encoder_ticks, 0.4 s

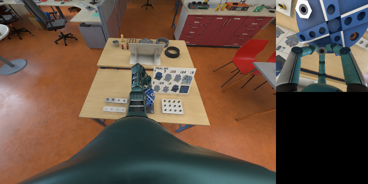R joints 5 44 50 -40 -98 -85, 586 -116 199, 0 -1 -100, 25 97 -1, 22, tips 0 -20 152, 17 10 152, -16 9 152. Torso joints 797. Camera 98 -6 917, 52 -5 -85, -9 -100 0
2106,2545,2612,1590,929,1081,22,0,-20,152,17,10,152,-16,9,152,797

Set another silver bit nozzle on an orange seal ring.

2114,2629,2436,1635,884,1292,8,-1,-7,146,-2,6,143,-1,3,145,797
